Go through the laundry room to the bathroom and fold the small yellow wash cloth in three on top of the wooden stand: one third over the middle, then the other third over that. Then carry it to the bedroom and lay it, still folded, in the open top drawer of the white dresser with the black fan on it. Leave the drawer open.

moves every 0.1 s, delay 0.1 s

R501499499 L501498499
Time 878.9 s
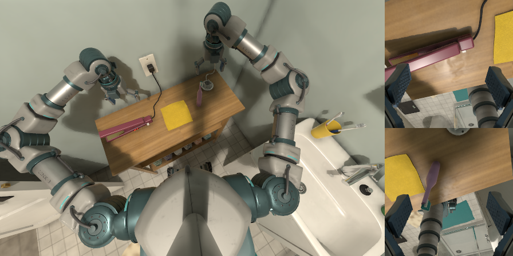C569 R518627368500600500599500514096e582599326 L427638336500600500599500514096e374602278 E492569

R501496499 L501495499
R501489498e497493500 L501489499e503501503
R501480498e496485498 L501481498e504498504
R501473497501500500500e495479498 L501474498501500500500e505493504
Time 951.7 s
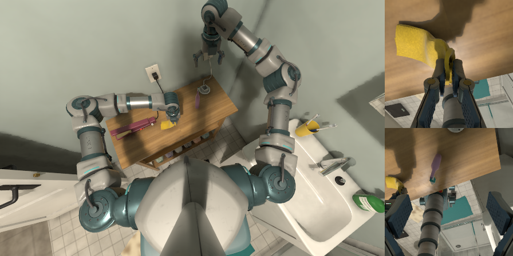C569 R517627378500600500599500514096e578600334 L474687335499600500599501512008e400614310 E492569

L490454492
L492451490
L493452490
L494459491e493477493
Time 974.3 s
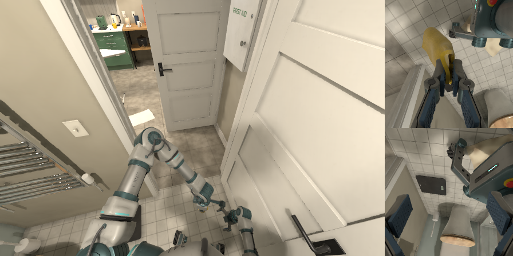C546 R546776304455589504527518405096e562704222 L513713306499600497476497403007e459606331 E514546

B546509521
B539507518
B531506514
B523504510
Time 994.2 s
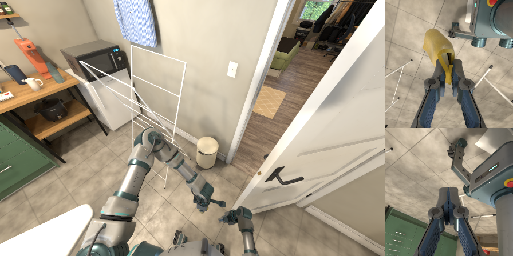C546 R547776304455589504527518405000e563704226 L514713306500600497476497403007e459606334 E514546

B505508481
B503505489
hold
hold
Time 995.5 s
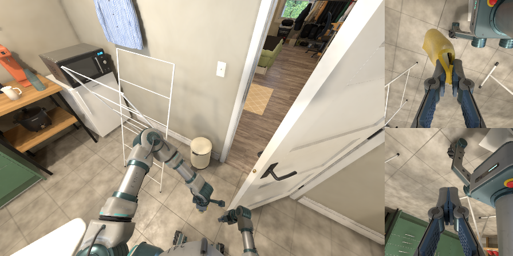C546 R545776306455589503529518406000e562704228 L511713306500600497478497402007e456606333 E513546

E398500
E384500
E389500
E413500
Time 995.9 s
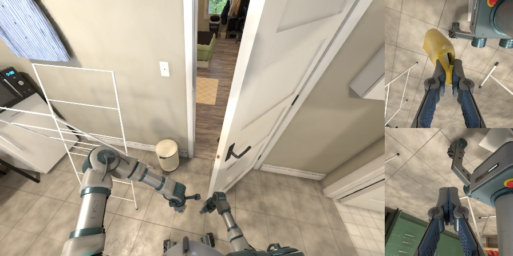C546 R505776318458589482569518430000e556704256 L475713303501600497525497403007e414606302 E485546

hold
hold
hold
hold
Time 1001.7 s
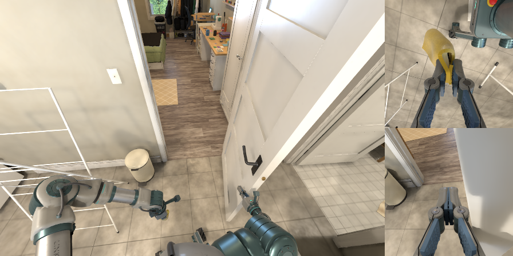C546 R578732339476534591596520518000e591680218 L462713298502600497542497409007e402606286 E475546

R537499495e499501500
R532498496e501500502
R523499496499500500500
R501504496494501501500
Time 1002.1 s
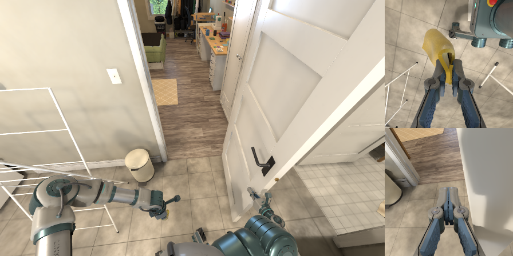C546 R593732337476534591596520518000e591680217 L462713298502600497542497409007e401607286 E475546

R478511495489503502500
R464513494485503503500
R460513492484503504500e574452550
R459516490482503504500e563459569
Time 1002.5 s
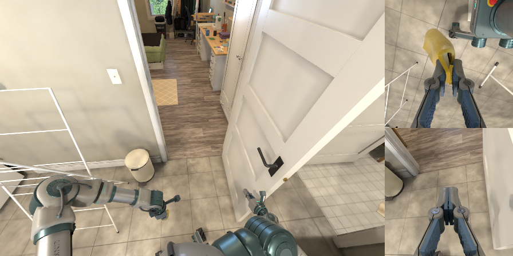C546 R584737336477548585596526511000e606670222 L462713298502600497542497409007e402607286 E475546

R458519490481504504500e542474575
R471513492485503502500e521487555
R488504495e508494526
Re503497508
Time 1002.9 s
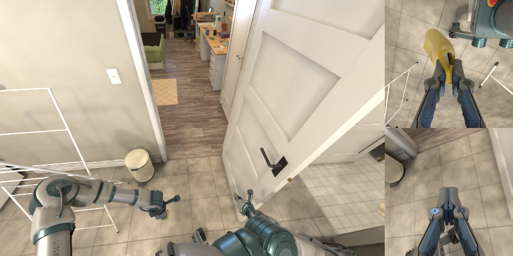C546 R569744332479565573595531500000e624658247 L462713298502600497542497409007e401606285 E475546

hold
hold
hold
hold
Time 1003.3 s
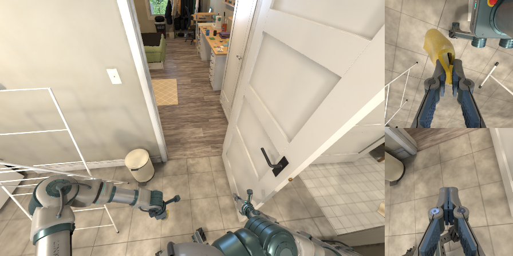C546 R569744332478565573595532500000e625657249 L462713298502600497542497409007e401606285 E475546

hold
R481506497492501502500
R462514493484503503500
R455517491480504503500
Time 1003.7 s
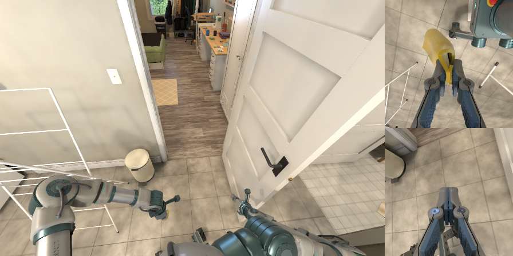C546 R563746332478570568594534497000e625658253 L462713298502600497542497409007e401606286 E475546

R455517490480504504500
R455517490480503504500
R455516490480503504500
R455516490479503504500
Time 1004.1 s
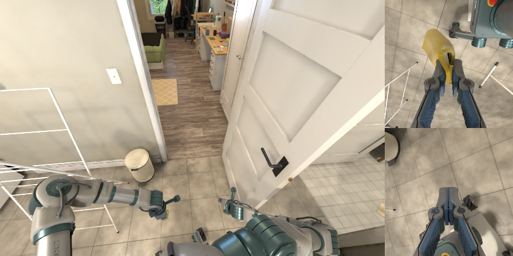C546 R544754328477585547592535481000e620666269 L462713298502600497542497409007e401606285 E475546

R454517490479504505500
R454516491480504505500
R454516491480503505500e466526522
R454515491480503504500e463524521
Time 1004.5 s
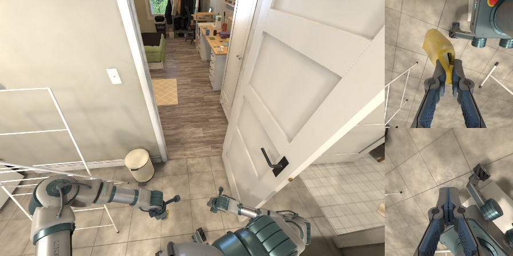C546 R525762324473594522588533466000e608679278 L462713298502600497542497409007e401606285 E475546

R454515491480504504500e460524518
R455515491480504504500
R456516491481504504500
R457515492482503504500
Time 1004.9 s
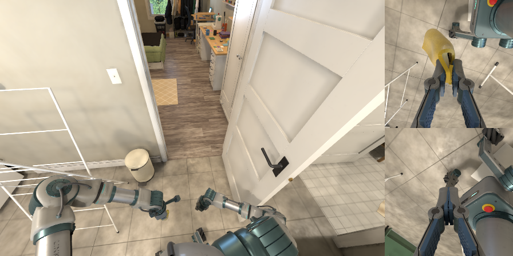C546 R506770320468595496584526452000e591689285 L462713297502600497542497409007e402606285 E475546

R460513492483503504500
R470509494487503503500
R480505495492502502500
R491502497
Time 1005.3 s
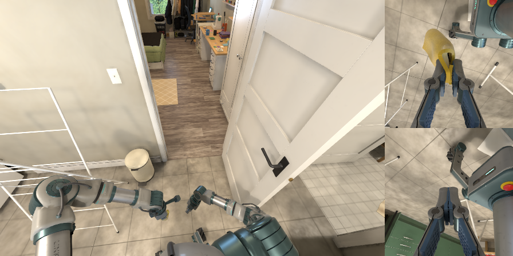C546 R491775317463590476581518444000e574695289 L463713297502600497542497409007e402606285 E475546

R497499499499500501500
hold
hold
R500499499
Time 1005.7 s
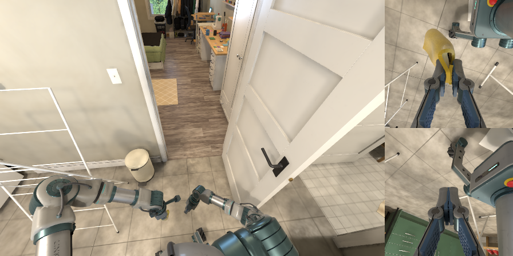C546 R490776317462589474580518443000e571696290 L463713297502600497542497409007e402606285 E475546

hold
R501499498
R501500499
hold
hold
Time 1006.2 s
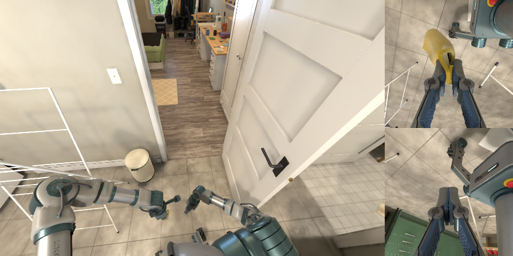C546 R490776317462589474580518443000e571696290 L463713297502600497542497409007e402606285 E475546

hold
R499498499
R496496500501500500500e495502498
R491494503502499501500e489506491
R487493505503498502500e481510483
R488493506504498502500e476512476
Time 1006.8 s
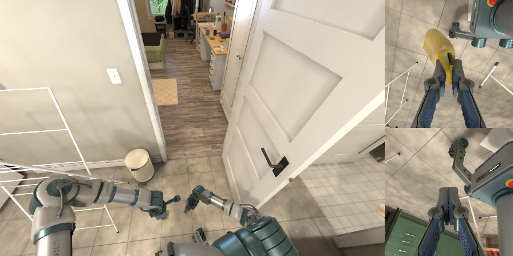C546 R488775318461589475580519444000e569697288 L463713297502600497542497409007e402606285 E475546

R493495505e473512471
R501499501e472511469
R508503496500501498500e473509469
R511505492498501497500e476506472
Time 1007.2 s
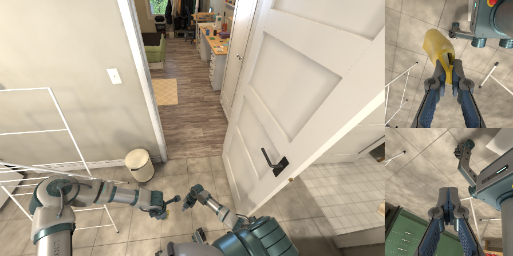C546 R485774320460589477581523446000e559702276 L463713297502600497542497409007e402606285 E475546

R511505490497501497500e481504478
R509504492498501498500e487502486
hold
R501499498
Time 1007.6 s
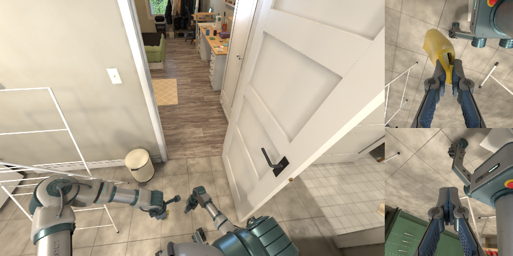C546 R490776317462589475581519444000e552704266 L463713298502600497542497409007e402606285 E475546

hold
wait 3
R500498500
hold
R500498500
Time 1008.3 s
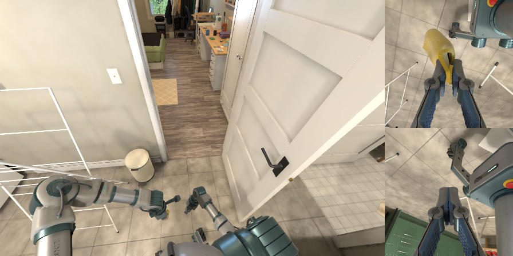C546 R490776317462589475581518444000e551704266 L463713298502600497542497409007e402606285 E475546

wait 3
E514497
E541491
E573485
E595481
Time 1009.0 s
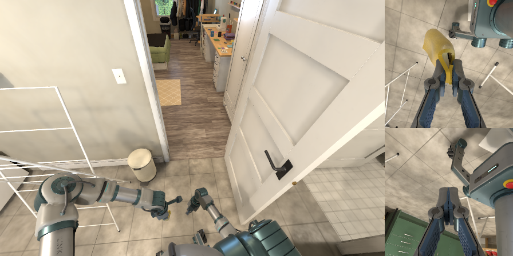C545 R495776317461589477577518439000e553704263 L466713299502600497537497407007e405607290 E478545

E598480
E579484
hold
hold
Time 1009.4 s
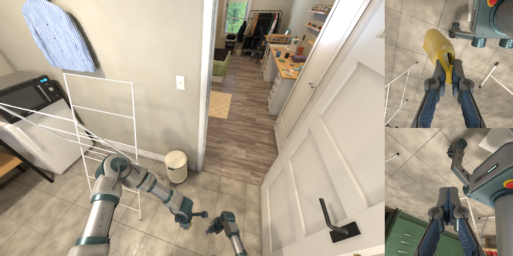C541 R528778312455589494549518415000e562706239 L495715306500600497499497400007e435608321 E501541

hold
hold
hold
hold
hold
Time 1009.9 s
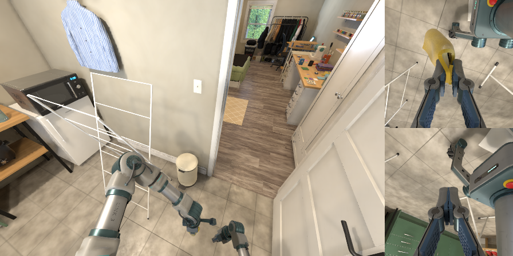C540 R534778309455589497542518411000e562706234 L501715306500600497492497400007e442608325 E505540

B501500499
B506498496
B515496491
B524493485
B531491480
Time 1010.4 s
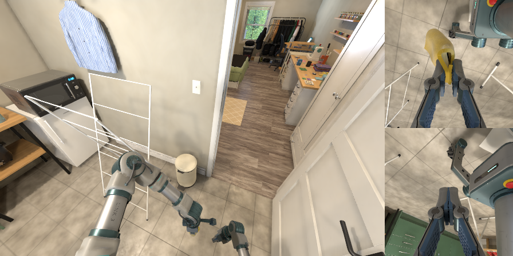C540 R535778310455589497542519411000e563706236 L502715307500600497492497400007e443609327 E505540

B539488476
B546486471
B552484467
B557483464
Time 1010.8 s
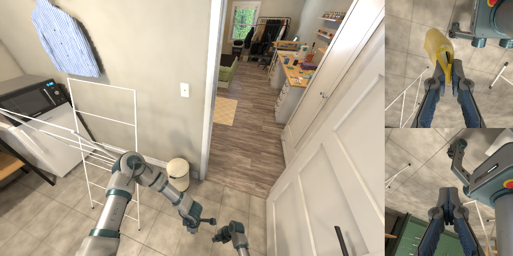C540 R536778310455589497542518411000e564706235 L502715306500600497492497400007e444609326 E505540

B562481462
B565480460
B567479458
B568479457
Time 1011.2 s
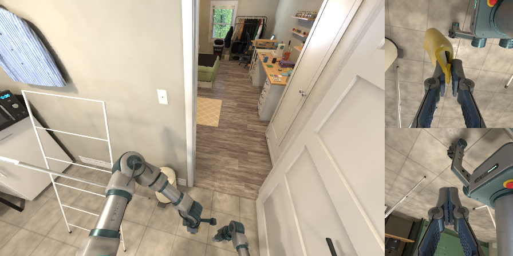C540 R535778309455589497542518411000e564706234 L502715306500600497492497400007e444609325 E505540

B567478457
B566479458
B564480460
B561481462
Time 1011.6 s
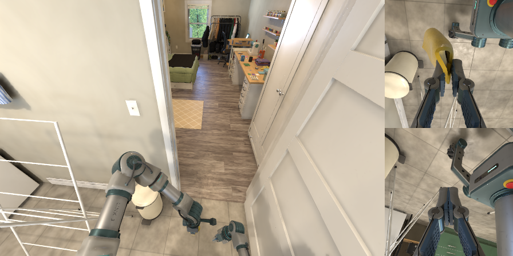C540 R535778309455589497542518411000e563706234 L502715306500600497492497400007e443608325 E505540

B556483465
B550485468
B544487472
B537489477
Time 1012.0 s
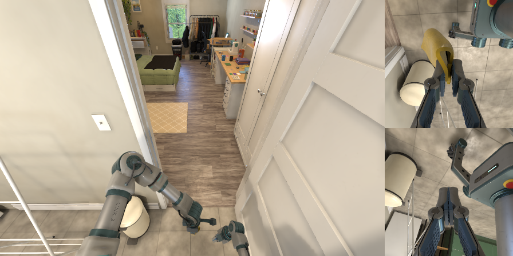C540 R534778308455589497542518411000e562706233 L501715305500600496492496400007e442608324 E505540

B529491482
B521493487
B513496492
hold
